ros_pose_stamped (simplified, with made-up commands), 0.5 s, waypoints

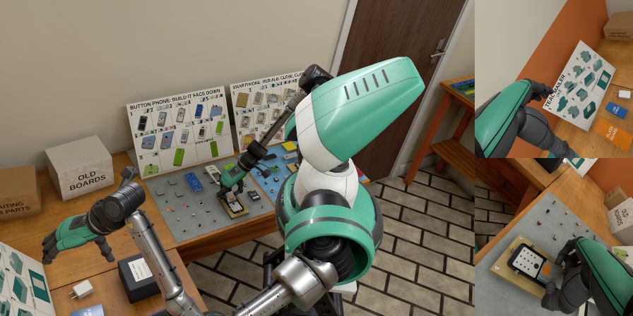R 241 -392 847, 0 -2 -100, 83 56 -2, 19, tips 17 23 107, 17 69 107, 6 44 67, -10 41 59, -22 40 54. L 530 277 1293, 0 0 -100, -100 0 0, 96, tips 15 12 123, 21 -106 124, 4 -106 125, -13 -107 122, -28 -104 102. Base. Camera 237 854 2098, 0 -76 -64, -99 -9 11
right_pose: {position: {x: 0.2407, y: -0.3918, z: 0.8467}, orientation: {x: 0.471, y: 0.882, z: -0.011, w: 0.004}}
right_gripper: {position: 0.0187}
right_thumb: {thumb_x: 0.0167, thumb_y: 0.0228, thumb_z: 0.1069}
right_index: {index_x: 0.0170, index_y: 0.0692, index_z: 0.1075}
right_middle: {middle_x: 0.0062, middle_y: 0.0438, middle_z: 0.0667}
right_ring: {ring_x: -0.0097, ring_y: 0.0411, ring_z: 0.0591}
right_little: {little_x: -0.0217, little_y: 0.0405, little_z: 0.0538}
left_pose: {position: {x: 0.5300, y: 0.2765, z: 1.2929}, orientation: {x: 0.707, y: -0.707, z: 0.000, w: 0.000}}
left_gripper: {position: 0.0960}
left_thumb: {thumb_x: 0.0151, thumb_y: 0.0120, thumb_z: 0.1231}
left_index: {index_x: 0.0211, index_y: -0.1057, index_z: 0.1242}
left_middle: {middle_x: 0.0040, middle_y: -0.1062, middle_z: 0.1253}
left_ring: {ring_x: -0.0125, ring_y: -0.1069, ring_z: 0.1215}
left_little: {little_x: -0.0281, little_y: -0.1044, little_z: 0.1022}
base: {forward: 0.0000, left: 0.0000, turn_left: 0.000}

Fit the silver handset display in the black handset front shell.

right_pose: {position: {x: 0.2400, y: -0.3923, z: 0.8430}, orientation: {x: 0.471, y: 0.882, z: -0.011, w: 0.004}}
right_gripper: {position: 0.0038}
right_thumb: {thumb_x: 0.0166, thumb_y: 0.0248, thumb_z: 0.1052}
right_index: {index_x: 0.0176, index_y: 0.0660, index_z: 0.1065}
right_middle: {middle_x: 0.0061, middle_y: 0.0438, middle_z: 0.0667}
right_ring: {ring_x: -0.0097, ring_y: 0.0412, ring_z: 0.0590}
right_little: {little_x: -0.0214, little_y: 0.0405, little_z: 0.0537}
left_pose: {position: {x: 0.5298, y: 0.2765, z: 1.2929}, orientation: {x: 0.707, y: -0.707, z: 0.000, w: 0.000}}
base: {forward: 0.0000, left: 0.0002, turn_left: 0.000}
